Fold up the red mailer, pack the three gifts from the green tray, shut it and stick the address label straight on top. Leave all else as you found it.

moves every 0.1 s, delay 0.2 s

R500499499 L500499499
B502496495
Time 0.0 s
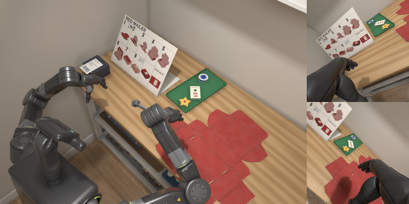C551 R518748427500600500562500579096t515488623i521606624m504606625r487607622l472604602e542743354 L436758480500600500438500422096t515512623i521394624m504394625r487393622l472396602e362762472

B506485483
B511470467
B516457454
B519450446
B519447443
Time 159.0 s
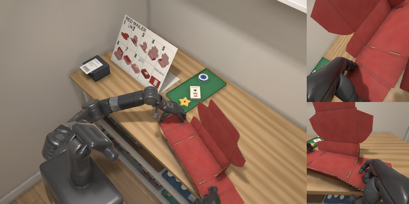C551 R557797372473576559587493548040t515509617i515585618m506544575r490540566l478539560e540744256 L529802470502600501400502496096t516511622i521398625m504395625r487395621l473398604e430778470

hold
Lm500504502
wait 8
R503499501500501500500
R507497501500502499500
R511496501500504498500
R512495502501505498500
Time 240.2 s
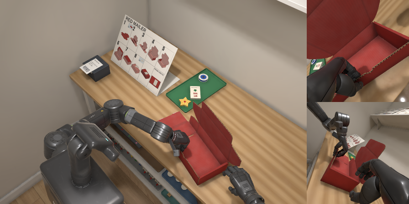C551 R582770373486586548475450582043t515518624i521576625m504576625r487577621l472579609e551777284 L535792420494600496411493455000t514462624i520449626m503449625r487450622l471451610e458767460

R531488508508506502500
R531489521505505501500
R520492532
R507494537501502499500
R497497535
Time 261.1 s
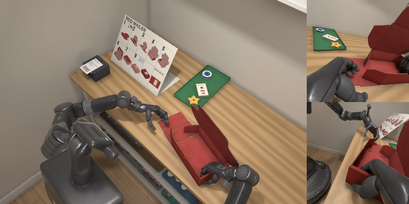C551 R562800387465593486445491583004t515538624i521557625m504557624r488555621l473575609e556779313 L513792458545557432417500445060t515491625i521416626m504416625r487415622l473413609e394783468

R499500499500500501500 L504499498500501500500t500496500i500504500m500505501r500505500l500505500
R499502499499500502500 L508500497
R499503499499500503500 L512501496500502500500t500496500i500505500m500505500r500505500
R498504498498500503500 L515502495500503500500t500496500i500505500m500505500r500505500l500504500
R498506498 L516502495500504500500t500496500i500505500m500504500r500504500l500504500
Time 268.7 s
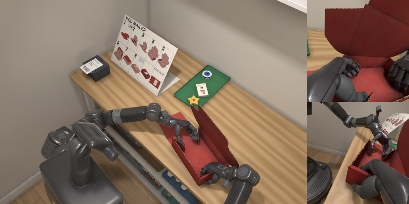C551 R562800387463592486445491583004t516538624i522557625m504557625r488555620l473575609e556779314 L548793435539557428412500453055t515489625i521417625m504420625r487419622l473417609e432789462

L497499504i500507499m500503499
L492499512t500497500i500503500m500501500
L487499522t500504501i500499500m500499500
L482499531t500507501i500497500m500498500
L478499535501500500500t500506501i500496501m500498501
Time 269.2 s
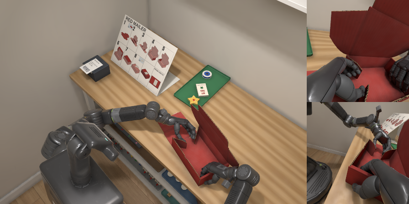C551 R562800387463592486445491583004t516538624i522557625m504557625r488555620l473575609e556779314 L546793438539557428412500453036t515475623i521426625m504423625r487419622l473417609e430788463

L476498535t500505500i500497500
L476497532t500506500i500497500m500498500
L475497531t500505500i500498500m500499500
L472498530499500500500
L469499528498500500500
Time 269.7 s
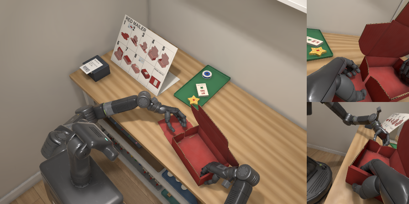C551 R562800387463592486445491583004t516538624i522557625m504557625r488555620l473575609e556779314 L535792455539558428412500453049t515484624i521421625m504420625r487419622l473417609e420786467

L467500526498500499500
R498506498 L467500525498500499500
R498505498t502520492i498483493m501498500r500501501 L467500524498501499500
L466501522e474495501
R498504497499500504500 L468503519499500499500
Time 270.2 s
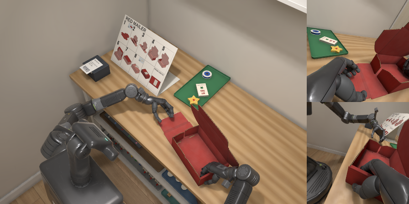C551 R562800387463592485445491583004t516538624i521557625m504557625r488555620l473575609e556779314 L517792471539555426412500453052t515486624i521420625m504420625r487419622l473417609e405785469

R499505497500500504500 L473503516
R499505496502500505500i500484493m500499499 L482502511499500500500
R500505495504501506500
R500505495505501506500
R500505495505501506500
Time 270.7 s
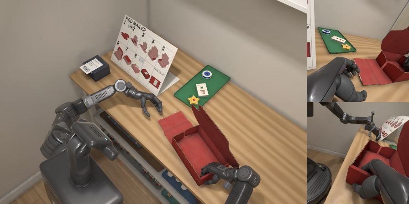C551 R562800387460591490445485582004t515538624i519557625m505557625r488555621l473575609e556780313 L505794479540553425412500453052t515486624i521420625m504420625r487419622l473417609e396783468

R500505496504501506500
R500505496503500506500
R500505497502500505500
R499505497
hold
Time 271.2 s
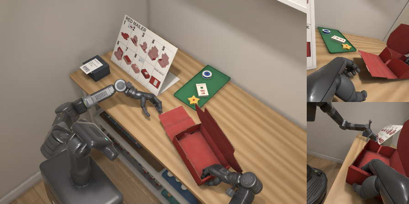C551 R563799386455589498446474580004t515538623i519557625m505557625r488556621l473575609e555782311 L505794479540553425412500453052t515486624i521420625m504420625r487419622l473417609e396784469

R499505498499500503500
hold
hold
L503499494t500503500i500497500m500497500r500498500l500498500
L507500488499500500500t500506500i500494500m500494500r500494500l500495500
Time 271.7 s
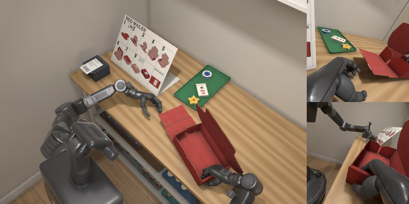C551 R563800386455589500446473580004t515538623i519557625m505557625r488556621l473575609e554782311 L505794479540553425412500453052t515486624i521420625m504420625r487419622l473417609e396784469

L510500482
L511500480499500499500
L510500482499500499500l500499500
L508500486
R498505498496501502500 L505496492499500499500
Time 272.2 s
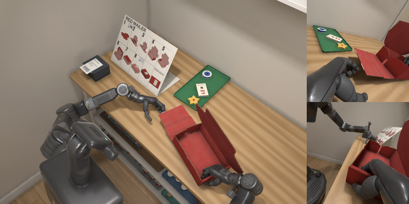C551 R563800386455589500446473580004t515538623i519557625m505557625r488556621l473575609e554782311 L510794471540552425412500453063t515492624i521414625m504414625r487413622l473412609e397785468

R498505499495501501500 L502491495498500499500
R498506500493500500500 L501490497498500499500
R498506500492500499500 L501491497498500499500
R498507500491500499500 L502492495
R498507500492501500500 L503492494
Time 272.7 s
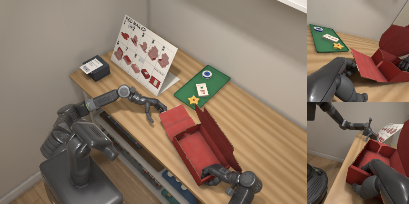C551 R562800386458591494445480581004t515538623i519557625m505557625r488556621l473575609e555781312 L512791468541549423412499453064t515492624i521414625m504414625r487413622l473411609e398786468

R498508500493501500500 L504490492
R498508499493500500500 L505487490
R498508499494500501500 L506483489501500500500
L506481488502500500500
L507480486502500501500e505489506
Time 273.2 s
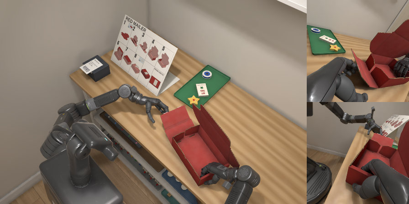C551 R562800387462592486444490582004t515538623i519557625m505557625r488555621l473575609e556779314 L514785464541549423412499453064t515492624i520414625m504414625r487413622l473411609e400784469

L508481486502500501500
L507486488503502499500i501500500
L505491491504503497500
L503495495
Li501500500
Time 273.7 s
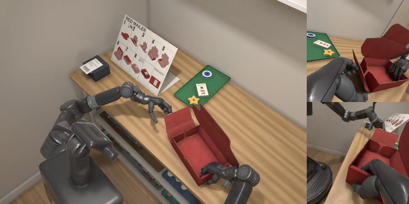C551 R562800387462592486444490582004t516538624i519557625m505557625r488555621l473575609e556779315 L517778458540552424411501454064t515492624i521413625m504414625r487413622l473411609e402781471

hold
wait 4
L501500499
hold
hold
L500499499
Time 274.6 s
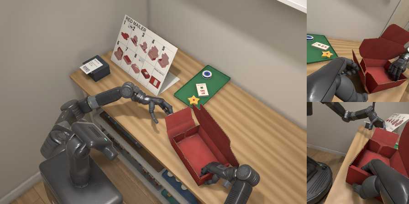C551 R562800387462592486444490582004t516538624i519557625m505557625r488555621l473575609e556779314 L517778458540552425411503455064t515492624i521414625m504414625r487413622l473411609e403781471

hold
R499508498497501503500t501510497i501492497
R499507498t500501500i500499500m500499500
R498506497495500505500t500499500i500501500m500501500r500501500l500501500 Li499500500
R498504496494500507500t500499500i499502500m500502500r500502500l500502500
R498503496493500508500t500498500i500502500m500503500r500503500l500503500
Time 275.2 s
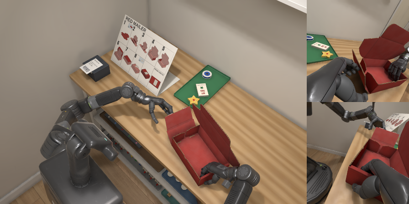C551 R562800387462591485445491583006t515537624i520558625m505557625r488555621l473575609e556779315 L517778458540552425411503455064t515492624i521414625m504414625r487413622l473411609e403781471

R498502496493500508500t500498500i500502500m500504500r500504500l500504500e502496505
R497502496493500508500t500495500i500504500m500505500r500507500l500504500 Li501500500
R498502497492501508500i501505499l500502500e503494504
R498503497493501508500t500496500m499503500r500504501l501499500
Ri501501500l501497500
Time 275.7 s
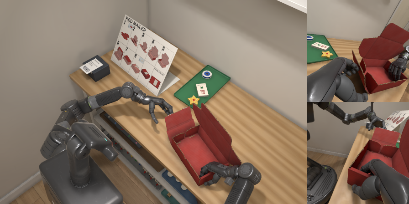C551 R561797386456587478444492583015t515533624i519563626m505562625r488562621l472580610e558776317 L517778457540553425411503455064t515492624i521414625m504414625r487413622l473411609e403781471

Rl501496500
Rr500501500l500496500
Ri501499500l500496500
Rl500496500
Rl501495500
Rl501495500 Li501499500
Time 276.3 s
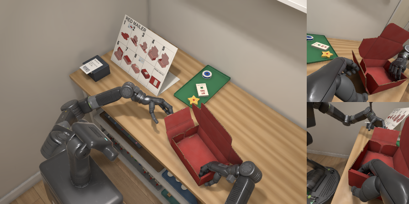C551 R561797386453585475444493583019t515530624i521564625m504565625r488565622l472574610e558775318 L517778458540553425411503455063t515492624i521414625m504414625r487413622l473411609e403781471

R498505498497502505500l501495500
R498504498496502507500e501499500 L500499499501500500500
R498504498496502507500 L501498497502501499500
L501497495502501498500
R499506497497501505500 L502496494502501498500i500499500
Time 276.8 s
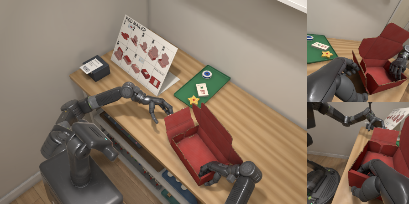C551 R561796386451583475445492583019t515530624i521564625m504565625r488565622l472567610e559774318 L517778458540553425411504455064t515492624i521414625m504414625r487413622l473411609e404781471

R498505497497501506500e499500501 L502496494503501499500
R498505497496501506500 L502496493503501499500
L502496494503502497500
L503497495504503495500
R499507497497501504500 L503498495505504495500
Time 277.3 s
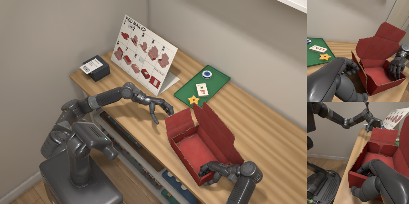C551 R560796386448582475446491584019t515530624i521564625m504565625r488565622l472567610e559773318 L518776455540555427410509457064t515492624i521413625m504414625r487413622l473411609e404781471

L503498495505505495500
L503498495504505495500
R500499499500500500500 L499499500499498502500
L498500502497496504500i500501500
hold
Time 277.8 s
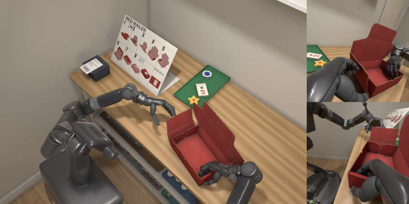C551 R560796386448582475446491584019t515530624i521564625m504565625r488565622l472567610e559773317 L520775453540557428408519464064t515492624i521413625m504414625r487413622l473411609e406783470

hold
hold
hold
R499503500
R499505500
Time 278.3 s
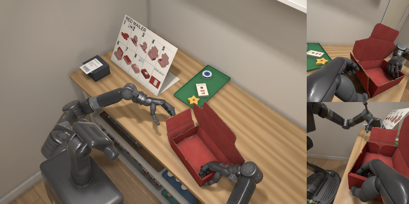C551 R561795386448582475446491584020t515529624i521564625m504565625r488565622l472567610e559773317 L519776454540556428409515461063t515492624i521414625m504414625r487413622l473411609e405782470

R499506499 L500500497502502497500i500499500
R500506499 L501500494505505494500
L503499492507507492500
L504499490508509490500
R499505498 L505499490509510490500
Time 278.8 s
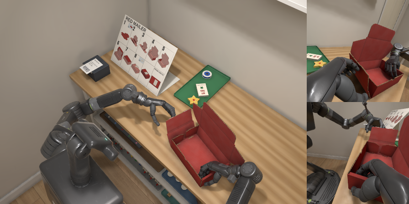C551 R561796386450583476446491583020t515529624i521564625m504565625r488565622l473567610e558774317 L519776452540558429409523467064t515492624i521413625m504414625r487413622l473411609e406784469

L507498491510510491500
L508497491511510491500
L508498491511510491500
L508499491510510491500i501500501
L508499491509510492500
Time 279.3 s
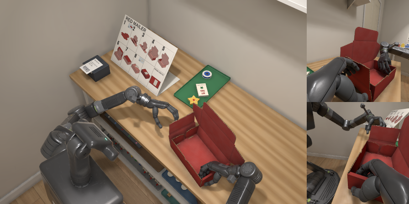C551 R561797386450583476446491583020t515529624i521564625m504565625r488565622l473567610e558774317 L522775448539563432410541487064t515492624i521413625m504414625r487413622l473411609e411787467

Rt499501501 L508499491509511491500
L509499492510511491500i501501500
L509500492510511492500
L509500492510512492500
Rt500501499 L509500492509512492500
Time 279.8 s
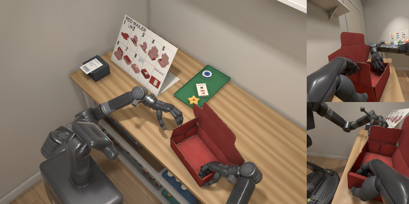C551 R561797386450583476446491583020t515529625i521564625m504565625r488565622l473567610e558774317 L527776444536569437419556515064t515492624i522414626m504414625r487413622l473411609e422789465

L509500492509511492500i500500499
L509501492509511492500
Rt500502499 L509503493510512493500
L510504493510513493500i500498500
L509504493510513493500
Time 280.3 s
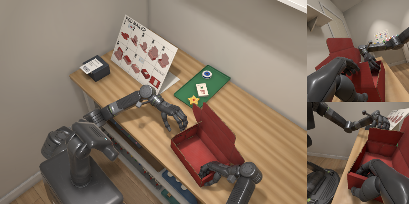C551 R561797386450584476446491583021t515528625i521564625m504565625r488565622l473567610e558774317 L531777441534573441432563538063t515492624i521415625m504414625r487413622l473411609e431788463

R499506499499501501500 L509504493510512494500
R500507500501501499500 L509505493510512494500i500498500
R500508500502501498500 L510509492511511496500
R499509500502502498500 L510513491511510498500
R499509500502502498500t499504499 L508517492509507499500m500498500
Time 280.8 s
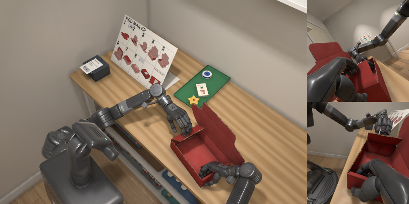C551 R561797387453586479446491583021t515528624i521564625m504565625r488565622l473567610e558774316 L536779438531579447451561562063t515492624i521414625m504415625r487413622l473411609e442784461

R499509500502502498500 L505518495506505499500i500501500
R499510500502502498500 L502517498
R499510501502502498500t499505499 L500514499500501499500m500498501
R499509500500501499500t498506499
R499508500499501501500r499500500 Lm501500501
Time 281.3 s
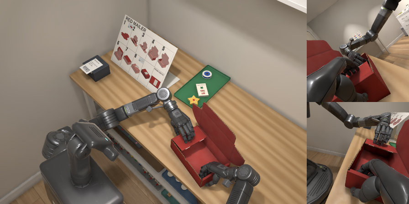C551 R562800387460591485447490584022t516527625i521564625m504565625r488565621l472567610e558775312 L539788436527584453459555573064t515492624i521413625m504413625r487413622l473411609e448782459

Rt498507499 L500500501
Rt497507499r498500501
Rt497508499 L500500500i500501501m500502500
hold
Rt497509498 Lm500502500
